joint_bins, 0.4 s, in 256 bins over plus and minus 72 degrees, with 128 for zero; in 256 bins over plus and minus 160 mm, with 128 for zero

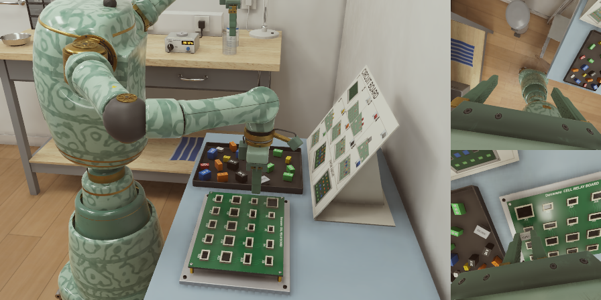R joints 92 63 -87 94 -126 105 3, 502 -383 78, -1 1 -100, -8 -100 -1, 20. L joints 135 46 -98 107 163 -124 105, 427 211 317, 0 0 -100, 0 -100 0, 110. Torso joints 297. Base. Camera 460 -1265 654, -3 88 -48, 100 4 0

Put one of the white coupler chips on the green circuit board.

127 129 128 127 128 126 128 0 128 128 128 128 128 128 128 255 128 128 128 128
